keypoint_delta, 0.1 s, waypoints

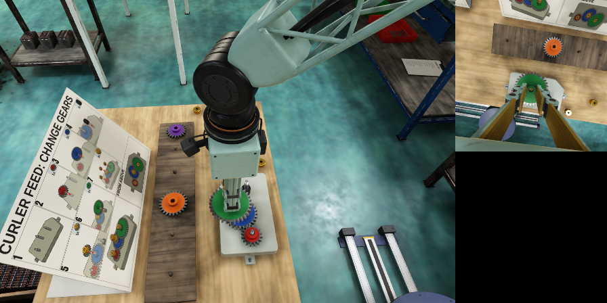R 3 579 324, 0 100 -1, -9 1 100, 26. Base. Camera 719, 0 78 62, 100 1 0

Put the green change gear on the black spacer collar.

R521498537499501512500500495
